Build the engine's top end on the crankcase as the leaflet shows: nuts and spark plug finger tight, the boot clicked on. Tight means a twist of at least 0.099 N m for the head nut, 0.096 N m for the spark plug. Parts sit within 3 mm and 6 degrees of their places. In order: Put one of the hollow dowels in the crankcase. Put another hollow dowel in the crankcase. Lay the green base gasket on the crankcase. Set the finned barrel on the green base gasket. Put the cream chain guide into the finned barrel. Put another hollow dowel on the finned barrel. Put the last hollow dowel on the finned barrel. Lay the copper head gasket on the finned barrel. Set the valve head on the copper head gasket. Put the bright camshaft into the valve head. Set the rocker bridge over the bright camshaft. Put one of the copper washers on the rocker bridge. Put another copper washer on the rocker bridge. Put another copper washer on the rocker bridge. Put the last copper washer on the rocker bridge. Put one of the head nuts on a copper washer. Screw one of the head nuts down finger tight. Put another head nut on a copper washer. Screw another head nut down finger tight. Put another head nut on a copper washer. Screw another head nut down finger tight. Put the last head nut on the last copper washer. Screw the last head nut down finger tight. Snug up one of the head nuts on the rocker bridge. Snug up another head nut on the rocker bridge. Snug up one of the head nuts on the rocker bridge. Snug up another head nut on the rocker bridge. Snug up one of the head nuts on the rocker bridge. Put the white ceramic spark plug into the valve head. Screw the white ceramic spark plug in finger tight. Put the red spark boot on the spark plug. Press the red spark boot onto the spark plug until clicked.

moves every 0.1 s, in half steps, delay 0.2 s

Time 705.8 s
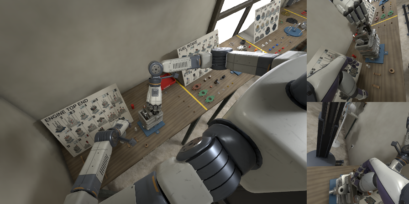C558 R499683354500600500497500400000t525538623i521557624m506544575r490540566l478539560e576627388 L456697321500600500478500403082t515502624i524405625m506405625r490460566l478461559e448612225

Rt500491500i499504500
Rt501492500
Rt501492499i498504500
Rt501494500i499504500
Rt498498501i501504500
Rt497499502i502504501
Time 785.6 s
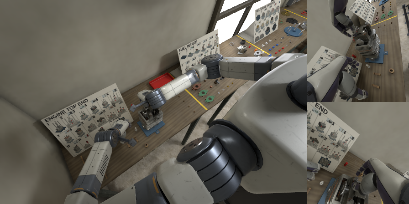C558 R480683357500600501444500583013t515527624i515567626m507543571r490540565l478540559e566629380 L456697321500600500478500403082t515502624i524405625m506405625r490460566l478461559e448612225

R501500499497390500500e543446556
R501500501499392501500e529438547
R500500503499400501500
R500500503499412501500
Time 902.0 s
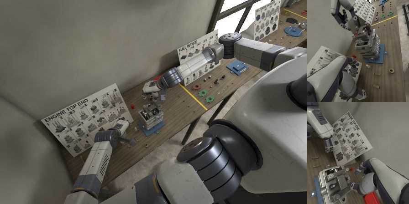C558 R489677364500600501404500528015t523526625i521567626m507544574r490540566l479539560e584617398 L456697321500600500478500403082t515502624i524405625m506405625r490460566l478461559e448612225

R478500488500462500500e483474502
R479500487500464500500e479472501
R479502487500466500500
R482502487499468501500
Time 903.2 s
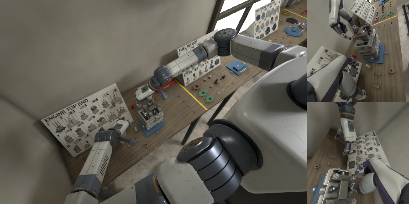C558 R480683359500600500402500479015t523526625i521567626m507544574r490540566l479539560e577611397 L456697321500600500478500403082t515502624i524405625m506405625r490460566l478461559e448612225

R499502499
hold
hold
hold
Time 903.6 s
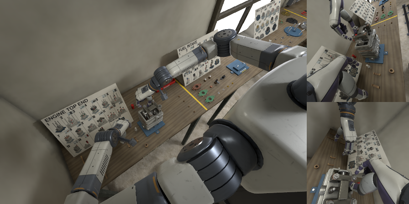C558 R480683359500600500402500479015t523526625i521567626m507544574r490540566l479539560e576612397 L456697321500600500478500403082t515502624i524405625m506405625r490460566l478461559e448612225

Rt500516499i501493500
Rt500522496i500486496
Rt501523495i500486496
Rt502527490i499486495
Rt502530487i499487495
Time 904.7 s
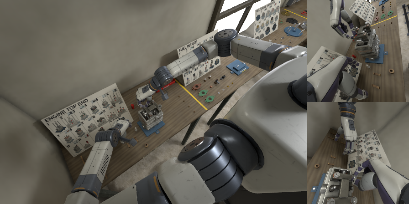C558 R481684359500600501402500479000t524538624i523561625m507544574r490540566l479539560e577612397 L456697321499600500478500403082t515502624i524405625m506405625r490460566l478461559e448612225

hold
R494498497500510500500
R496498498499520501500
R496498498499528501500
R496498498499526501500
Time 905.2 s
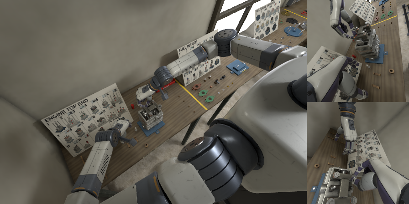C558 R481684359500600501402500480000t525538624i523561624m507544574r490540566l479539560e577612397 L456697321499600500478500403082t515502624i524405625m506405625r490460566l478461559e448612225

R494500500500518500500
hold
hold
hold
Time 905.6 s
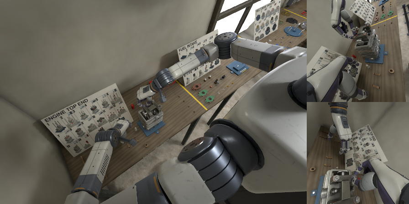C558 R482684359500600500400500495000t524538624i523561624m507544574r490540566l479539560e578615396 L456697321499600500478500403082t515502624i524405625m506405625r490460566l478461559e448612225

R494498500500510500500
R496498498500516500500e497504497
R496498498500522500500
R494498500501522501500
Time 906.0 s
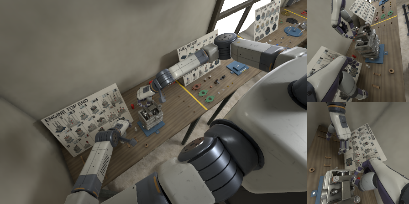C558 R482684359500600500400500499000t524538624i523561625m507544574r490540566l479539560e578615396 L456697321499600500478500403082t515502624i524405625m506405625r490460566l478461559e448612225

R494498500
hold
R493498501500502500500
hold
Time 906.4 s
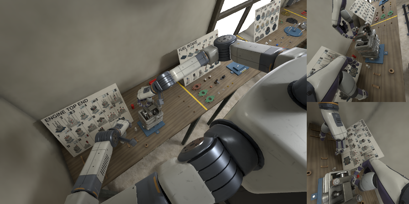C558 R482684359500600500400500509000t523539624i523561625m507544574r490540566l479539560e578617395 L456697321499600500478500403082t515502624i524405625m506405625r490460566l478461559e448612225

hold
R494498500500510500500
R496498501500518500500
R497498500501522501500
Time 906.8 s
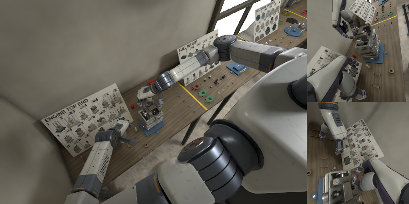C558 R482684359500600500400500510000t523539624i523561625m507544574r490540566l479539560e578617395 L456697321499600500478500403082t515502624i524405625m506405625r490460566l478461559e448612225

R496498501501520501500
R494498500500514500500
hold
hold
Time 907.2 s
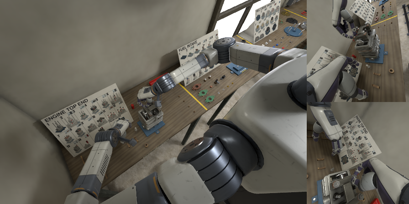C558 R482684359500600500402500521000t524539624i523561625m507544574r490540566l479539560e578620394 L456697321499600500478500403082t515502624i524405625m506405625r490460566l478461559e448612225

R496498501500510503500
R496498501501520501500
R496498501501526501500
R496498501500526500500
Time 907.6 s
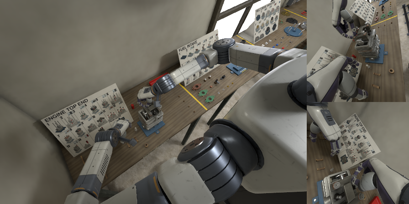C558 R482684359500600500404500526000t523539624i523562625m507544574r490540566l479539560e577620393 L456697321499600500478500403082t515502624i524405625m506405625r490460566l478461559e448612225

R496498501500526500500e487508490
R496498501500526500500e487504490
hold
hold
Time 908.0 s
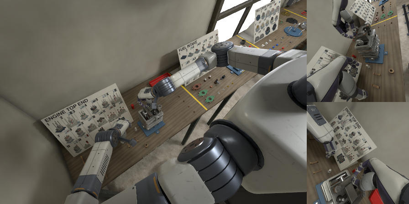C558 R483684359500600500409501542000t523539624i523562625m507544574r490540566l479539560e576623391 L456697321499600500478500403082t515502624i524405625m506405625r490460566l478461559e448612225

hold
hold
R496498504501514501500
R497498503501524501500
R497500503500530500500
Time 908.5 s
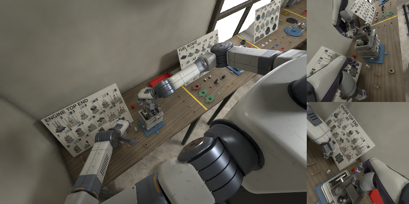C558 R483683359500600500411500546000t523539624i523562625m507544574r490540566l479539560e575623391 L456697321499600500478500403082t515502624i524405625m506405625r490460566l478461559e448612225

R494500503500528500500
R494498500500520500500
R493498498t507523488
Rt508523488
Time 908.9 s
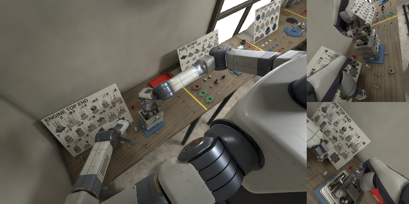C558 R483684359500600500419500559000t524541623i522558624m507544574r490540566l479539560e574626388 L456697321499600500478500403082t515502624i524405625m506405625r490460566l478461559e448612225

Rt509523488
Rt510523488
Rt509487499i500507499
Rt512487498i499507499
Rt513487497i499507499
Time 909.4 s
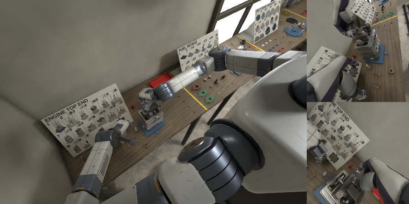C558 R483684359501600500422500563000t524541623i522559624m507544574r490540566l479539560e573626387 L457697321499600500478500403082t515502624i524405625m506405625r490460566l479461559e448612225

Rt500488500i500509501
Rt491495503i500504502
Rt488499504i500500502
Rt491502502
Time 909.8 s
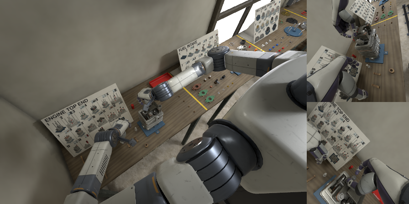C558 R482683359500600500422500563014t537527621i522567623m507544574r490540566l479539560e573626387 L456697321500600500478500403082t515502624i524405625m506405625r490460566l479461559e448612225

Ri499499501
Rt495500501
Rt495499501
hold
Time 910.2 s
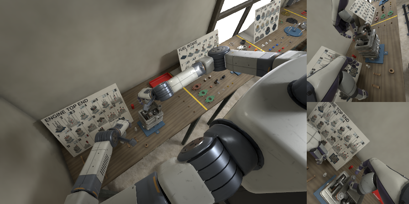C558 R482683359500600500422500563015t526526624i521567625m507544574r490540566l479539560e573626387 L456697321499600500478500403082t515502624i524405625m506405625r490460566l478461559e448612225

Ri500499500
hold
Rt496498500
hold
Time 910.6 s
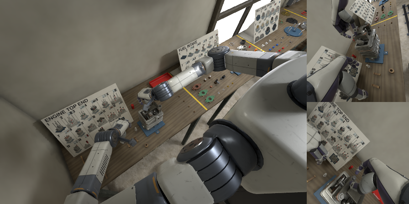C558 R482683359500600500422500563014t525527625i521567625m507544574r490540566l479539560e573626387 L456697321500600500478500403082t515502624i524405625m506405625r490460566l478461559e448612225

R501496501t496497500
R503488503t497497500
R504476502500496500500t497497501
R507470499499492501500t500499500
R511472497500484500500t501501500
R517484498500474500500e522480526
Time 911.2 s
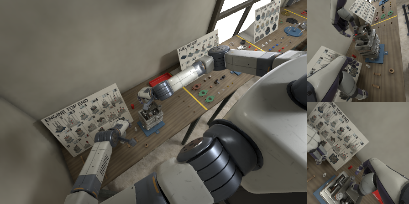C558 R482681359501600500422500562016t522524624i521567625m507544574r490540566l479539560e573625388 L456697321500600500478500403082t515502624i524405625m506405625r490460566l478461559e448612225

R520494495500466500500e528480529
R524500493500464500500e533482529
R524500493500462500500e535484525
R526500495500462500500e535482525
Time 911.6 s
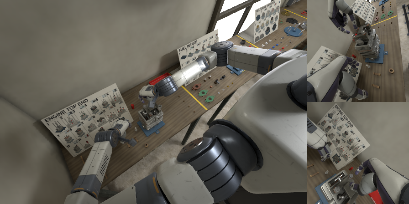C558 R485677358500600500415500553016t522525624i521567625m507544574r490540566l479539560e577622392 L456697321500600500478500403082t515502624i524405625m506405625r490460566l478461559e448612225

R526500495499460501500e535480525
R526500495499460501500
R526502495500460500500
R527500494500462500500
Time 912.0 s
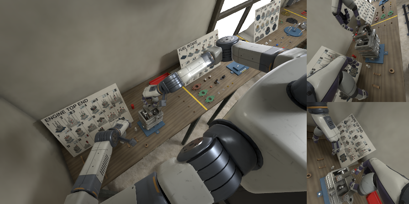C558 R490677357500600500404500527015t522525624i521567625m507544574r490540566l479539560e583619397 L456697321500600500478500403082t515502624i524405625m506405625r490460566l478461559e448612225

R526500495500462500500
R526502495499462499500
R524500496499462499500
R526500495499462499500
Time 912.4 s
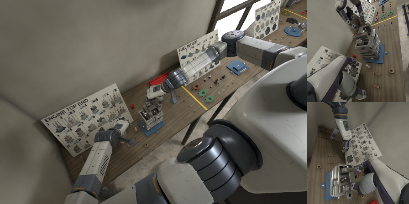C558 R495678356499600501400499501015t522525624i521567625m507544574r490540566l479539560e588615401 L456697321500600500478500403082t515502624i524405625m506405625r490460566l478461559e448612225

R524504496500468500500e512468513
R521514496500472500500
R513520499500482500500
R506526500
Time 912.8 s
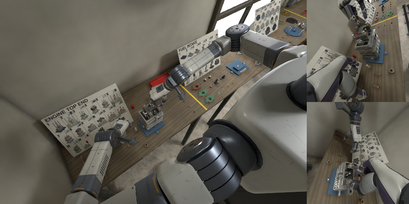C558 R500678355500600500403500477015t522525624i521567625m507544574r490540566l479539560e591609403 L456697321500600500478500403082t515502624i524405625m506405625r490460566l478461559e448612225

R503524500
R500518500
R500510500
hold
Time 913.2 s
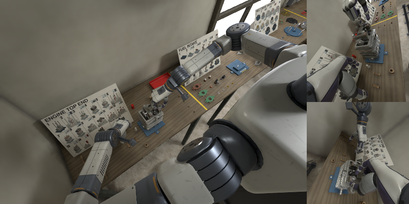C558 R501682355500600501405500469015t522525624i521567625m507544574r490540566l479539560e592609404 L456697321500600500478500403082t515502624i524405625m506405625r490460566l478461559e448612225

hold
hold
Rt500510500i501493500
Rt501522496i500486496
Rt501523495i500486495
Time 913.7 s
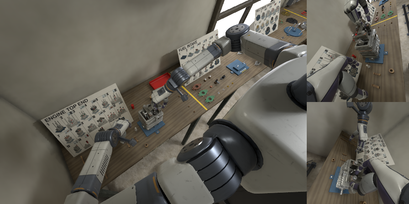C558 R502683355500600501405500469015t522525624i521567625m507544574r490540566l479539560e592610403 L456697321500600500478500403082t515502624i524405625m506405625r490460566l478461559e448612225

Rt502523493i499486495
Rt502527489i500487494
Rt502530486
Rt503528486i499486494
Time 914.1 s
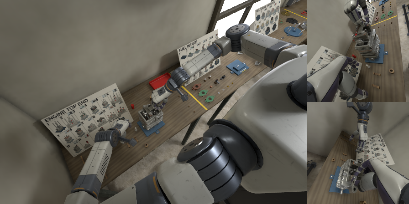C558 R502683355500600501405500470000t523537624i521560624m507544574r490540566l479539560e592610403 L456697321500600500478500403082t515502624i524405625m506405625r490460566l478461559e448612225

Rt505527487i498485494
Rt506526487
Ri498483493
hold
hold
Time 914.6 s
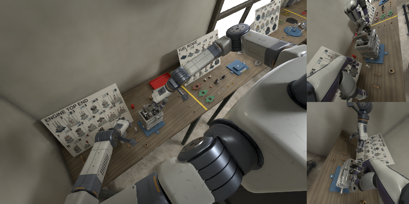C558 R502684356500600501405500469000t525539624i524561624m507544574r490540566l479539560e592610403 L456697321499600500478500403082t515502624i524405625m506405625r490460566l478461559e448612225

R496498496499508501500
R496498496499518501500
R497498497499526501500
R494498497500526500500
R494498497500518500500
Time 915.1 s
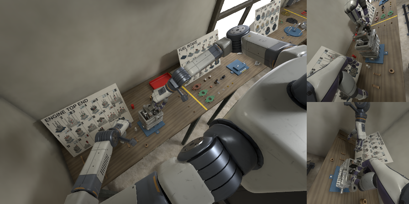C558 R502683356500600500403500474000t525539624i524561624m507544574r490540566l479539560e593611403 L456697321499600500478500403082t515502624i524405625m506405625r490460566l478461559e448612225

hold
R493498498
hold
hold
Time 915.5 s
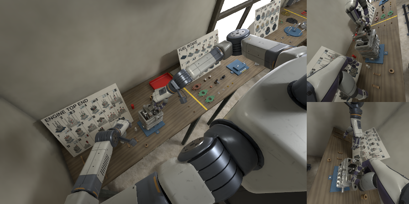C558 R502683356500600500401500486000t524539624i525561624m507544574r490540566l479539560e594615402 L456697321499600500478500403082t515502624i524405625m506405625r490460566l478461559e448612225

R494498500500508500500
R494500500500514500500
R496500501500520500500
R494498503501520501500
hold
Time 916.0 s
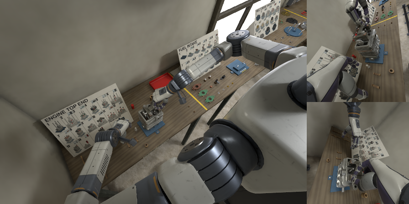C558 R503684356500600500400500491000t524539624i525561624m507544574r490540566l479539560e595616402 L456697321499600500478500403082t515502624i524405625m506405625r490460566l478461559e448612225

hold
hold
R493500504499508501500
R493500504499516501500
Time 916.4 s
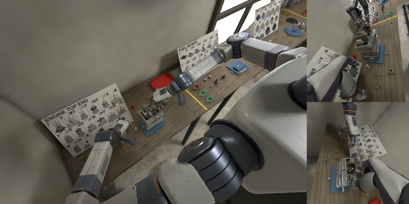C558 R503683356500600500400500497000t523539624i525562624m507544574r490540566l479539560e595618401 L456697321499600500478500403082t515502624i524405625m506405625r490460566l478461559e448612225

R493498504500520500500
R493498504500520500500
hold
R493498504501508501500
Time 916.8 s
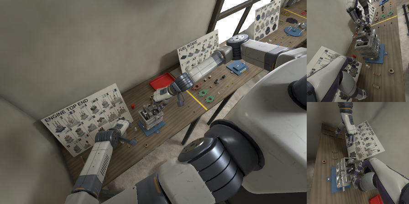C558 R503683356500600500400500506000t523539624i525562624m507544574r490540566l479539560e596620400 L457697321499600500478500403082t515502624i524405625m506405625r490460566l478461559e448612225

hold
hold
hold
R493498504500512500500
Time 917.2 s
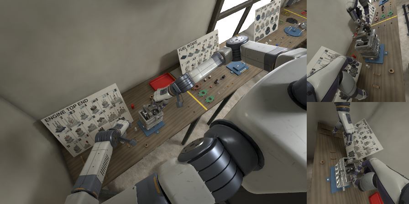C558 R503683356500600500400500510000t522539624i525562624m507544574r490540566l479539560e596622399 L456697321499600500478500403082t515502624i524405625m506405625r490460566l478461559e448612225

R494498503500520500500e492508494
hold
hold
hold
hold
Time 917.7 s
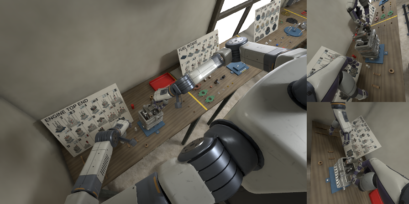C558 R503683356500600500402500518000t522539624i525562624m507544574r490540566l479539560e595623399 L456697321499600500478500403082t515502624i524405625m506405625r490460566l478461559e448612225

hold
Rt505488500i500507500
Rt509486499i499507499
Rt512486498i498507499
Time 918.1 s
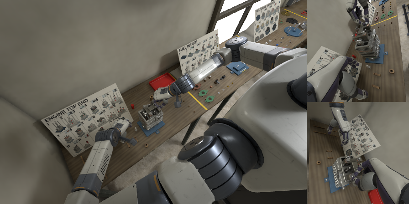C558 R503684357500600500402500519000t523541623i524558623m507544574r490540566l479539560e595623399 L457697322499600500478500403082t515502624i524405625m506405625r490460566l478461559e448612225

R497500497500502500500t509483498i500507499
Rt496494501i500505501
Rt491500503i500501502
Rt490505502i499497501
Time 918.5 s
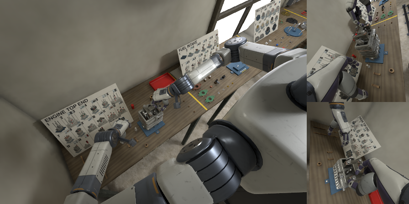C558 R502683356500600500402500518012t533527622i522565622m507544574r490540566l479539560e595623399 L456697321500600500478500403082t515502624i524405625m506405625r490460566l478461559e448612225

Rt495504501i499497501
Ri499499501
Rt499500501
Ri499501502
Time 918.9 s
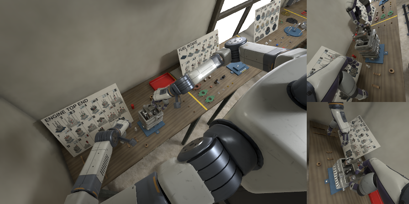C558 R502683356500600500402500519015t524525624i522567623m507544574r490540566l479539560e595623399 L456697321499600500478500403082t515502624i524405625m506405625r490460566l478461559e448612225

hold
hold
Lm500501500
Lt500502500i498497500m499514498
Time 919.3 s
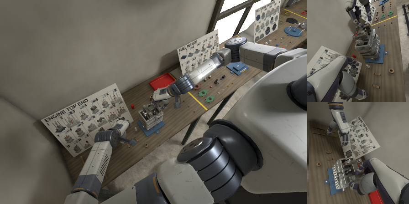C558 R502682356499600500402499519016t523525625i521568626m507544574r490540566l479539560e595623399 L456697321499600500478500403082t515502624i524405625m506405625r490460566l478461559e448612225

Lt500506500i495493500m499539481
Lt500509499i493491499m500545463
Lt500508498i494493498m501531457
Lm501513472
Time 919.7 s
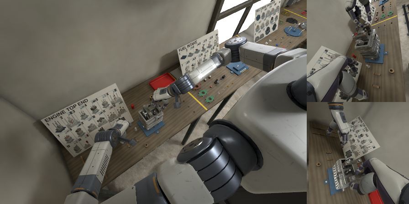C558 R502682356499600500402499519016t523525625i521568626m507544574r490540566l479539560e595623399 L456697321500600500478500403074t515506624i520399625m505435614r490460566l478461559e448612225

Lm501504489
Lt500501500m500502494
hold
R501502501 L500502503500498500500t500483502i499510502
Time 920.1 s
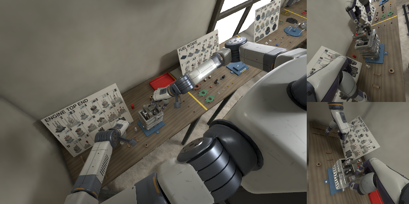C558 R502682356499600500402499519016t523525625i521568626m507544574r490540566l479539560e595623399 L456697321500600500478500403072t515512623i515394624m506456578r490460566l478461559e448612225

R501496501 L501506507500494500500i499512502m500500499
R501484501 L504510510501492499500i500513501
R501468501 L507512516500490500500t500490500i500511500
R504462510500496500500 L508514520500486500500t500489500i500510500
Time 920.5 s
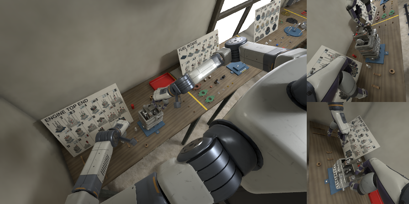C558 R502682356500600500402500519016t523525625i521568626m507544574r490540566l479539560e595623399 L456698322500600500480500402052t515497625i515405626m506457575r490460566l478461559e448613225

R511470526500492500500 L511518523500484500500t500488500i500511500
R520486547500486500500 L509522524500482500500t500490500i500511500
R528502561500482500500 L511524529500480500500t500491500i500511500
R535512574500478500500e560458523 L511522531500478500500t500492500i500512500
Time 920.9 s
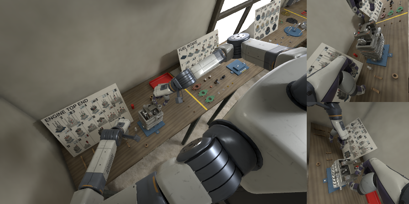C558 R503676359500600500401500516016t523525625i521567626m507544574r490540566l479539560e596619401 L458701325500600500489500401032t515485625i515419626m506457575r490460566l478461559e449618227

R535518580500476500500 L512522533500476500500t500496500i500506500
R532520583500474500500 L511522534501476501500t500496500i500505500
R528530578499476499500 L512526533500478503500t500497499i500505499
R522542575499476499500 L512526533500480503500t501491498i501511498m500500498r500500498l501500499
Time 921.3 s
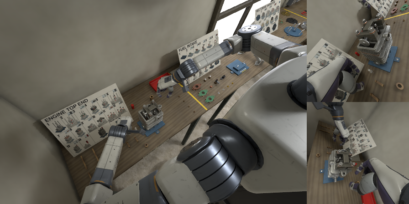C558 R510678373500600501400500501016t523525625i521567626m507544574r490540566l479539560e607611405 L460705332501600500503500400019t515477625i515430626m506457574r490460566l478461559e453626230

R520558570500478500500 L512528530500482500500t500499500i500501500m500499500r501500500l501500500
R516568563500480500500 L511530526500486500500r500500501
R513576554501482501500 L511532520500490500500m500500501r500500501l500500501
R509574547501482501500 L512530516500492500500t500501500
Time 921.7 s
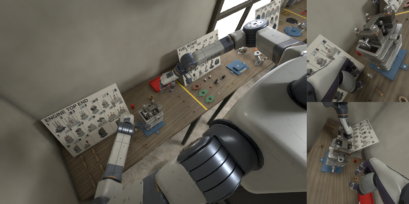C558 R514687387500600500401500486016t523525625i521567626m507544574r490540566l479539560e612606407 L462710337500600500516500401011t515472624i515436625m506456574r490460565l479461559e458637234

R509570541500482500500 L510526510
R510560537500484500500 L507520507
R511550531500488500500 L506514506
R509540524501490501500 L506510503
